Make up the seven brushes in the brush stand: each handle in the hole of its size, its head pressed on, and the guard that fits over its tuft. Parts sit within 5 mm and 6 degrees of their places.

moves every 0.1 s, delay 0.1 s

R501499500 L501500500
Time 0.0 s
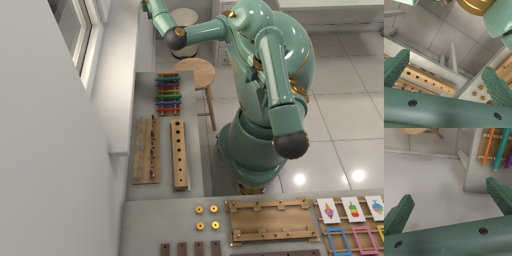C555 R454710552499600501538501407110e483683491 L553687421500600500538500408110e566667360

R501496500 L501497501
R502489501e502493503 L502489501e506489502
R502480501500500501500e504487505 L503481501500500501500e512480503
R503474502e506481506 L504475502e515475503
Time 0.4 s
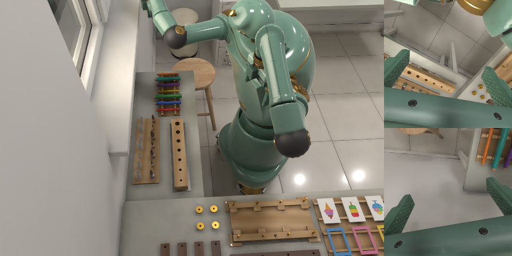C555 R454707552499600501538501407110e484681491 L553683421500600500538500408110e567665360

R502474501e506480506 L502474501e514475504
R500479500e506483505 L499479500e512478503
R499482500e506484505 L499481499e511479503
R499482500e506484505 L500481499e512479502
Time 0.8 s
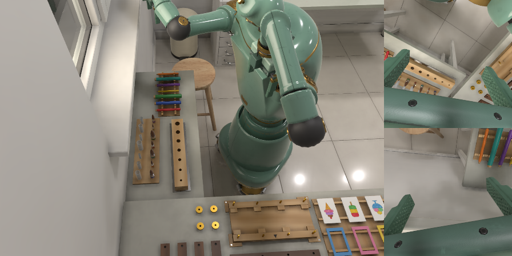C555 R455697552499600501538501407110e486673494 L554673422499600501538501408110e573654361

R500487500e505489505 L499486500500500500500e510482501
R499495499500500499500e502497503 L498494500e505490502
hold
L499500499
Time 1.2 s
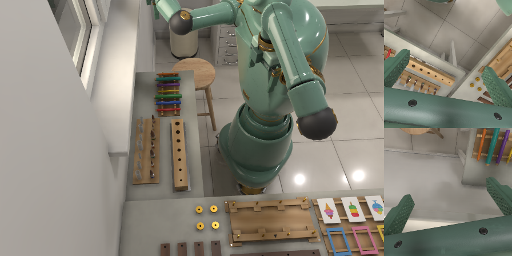C555 R455693552500600501538501407110e488668496 L554669422500600500538501408110e577647362

hold
R502498501
hold
L499500499500498500500
